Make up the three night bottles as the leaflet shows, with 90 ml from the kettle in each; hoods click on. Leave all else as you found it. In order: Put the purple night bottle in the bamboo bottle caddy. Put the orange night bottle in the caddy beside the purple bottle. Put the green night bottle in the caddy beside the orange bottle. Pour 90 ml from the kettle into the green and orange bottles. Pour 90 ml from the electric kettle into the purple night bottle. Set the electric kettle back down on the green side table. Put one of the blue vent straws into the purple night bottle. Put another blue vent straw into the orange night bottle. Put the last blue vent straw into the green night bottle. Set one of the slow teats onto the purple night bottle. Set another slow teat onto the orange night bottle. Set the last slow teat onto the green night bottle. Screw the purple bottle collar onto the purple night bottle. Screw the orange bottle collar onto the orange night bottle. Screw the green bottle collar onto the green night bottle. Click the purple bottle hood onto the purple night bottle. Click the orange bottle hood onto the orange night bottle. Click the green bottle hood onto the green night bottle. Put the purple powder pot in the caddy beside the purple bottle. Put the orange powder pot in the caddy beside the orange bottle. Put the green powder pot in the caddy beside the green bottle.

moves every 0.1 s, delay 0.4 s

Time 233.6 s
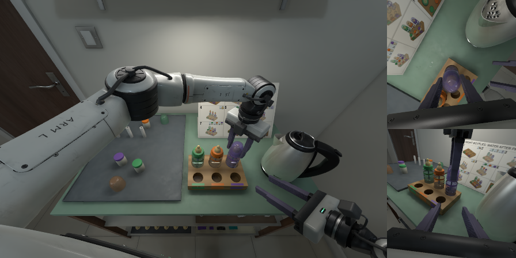C544 R568616302453547575585500553063e639542204 L547606330500600500567500426052e475530308 E512544

hold
hold
hold
hold
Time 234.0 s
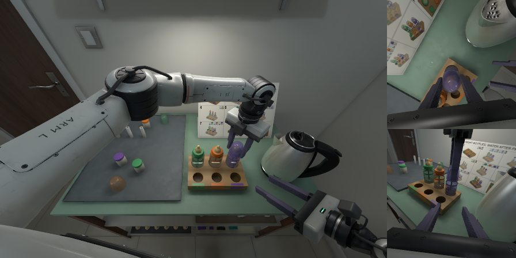C544 R568616302453547575585500553063e639542204 L547606330500600500567500426052e475530308 E512544

hold
hold
hold
hold
